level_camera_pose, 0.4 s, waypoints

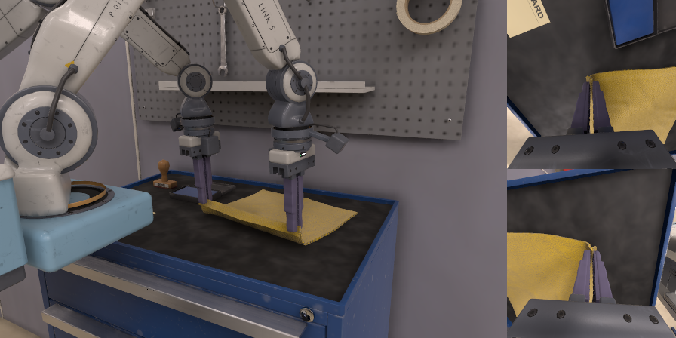R 68 266 631, 3 100 1, -65 3 -76, 4. L -109 266 786, 4 100 1, 66 -3 75, 4. Camera 1272, 0 25 97, 100 2 0
R517566408503600501435503424004 L473566447504600501566497575004

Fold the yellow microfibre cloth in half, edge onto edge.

R529553422527595514435529429000 L486553462533594511563470571000
